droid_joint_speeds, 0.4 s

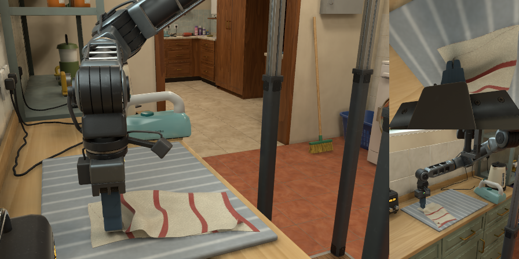R joints 19 58 -100 95 57 -84 90, 730 269 42, 0 0 -100, -17 -99 0, 2. Torso joints 483. Camera 794 808 370, -35 -89 -30, -93 37 0

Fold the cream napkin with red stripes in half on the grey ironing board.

[0.03, -0.01, -0.01, -0.01, -0.01, 0.03, -0.06, 0.95, 0.000]
